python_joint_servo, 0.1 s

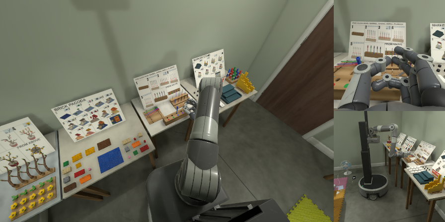R joints 34 75 -14 107 -2 -127 145, 611 -264 922, 98 18 1, 18 -98 -3, 0, tips 0 -7 173, 30 21 178, 0 16 179, -30 -25 120. Torso joints 852. Base. Head -20 52. Camera 11 130 1715, 58 -21 -79, -34 -94 0
arm.servo_j([0.592, 1.302, -0.248, 1.873, -0.043, -2.213, 2.528])
arm.gripper.move(0.000)
arm.move_thumb(0.000, -0.007, 0.173)
arm.move_index(0.030, 0.021, 0.178)
arm.move_middle(0.000, 0.016, 0.179)
arm.move_ring(-0.030, -0.025, 0.120)
torso.move(0.852)
base.move(0.000, 0.000, 0.000)
head.move(-0.350, 0.903)

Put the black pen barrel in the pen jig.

arm.servo_j([0.517, 1.247, -0.324, 1.912, -0.072, -2.115, 2.529])
arm.gripper.move(0.033)
arm.move_thumb(0.000, -0.032, 0.176)
arm.move_index(0.030, 0.031, 0.178)
arm.move_middle(0.000, 0.030, 0.178)
arm.move_ring(-0.030, 0.024, 0.176)
